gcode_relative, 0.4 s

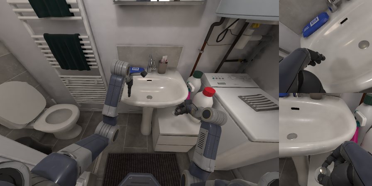R 495 -232 301, 18 47 -86, 94 -35 0, 5, tips 15 33 124, 16 62 125, 7 45 64, -10 42 57, -21 41 52. L 587 78 410, 0 0 -100, -100 0 0, 96, tips 15 12 123, 21 -106 124, 4 -106 125, -13 -107 122, -28 -104 102. Camera 116 2 810, 74 2 -68, 3 -100 0

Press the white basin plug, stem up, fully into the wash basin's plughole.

T1 G91 G1 X47.0 Y25.4 Z65.8 A-0.1 B0.0 C-1.2 S0.0
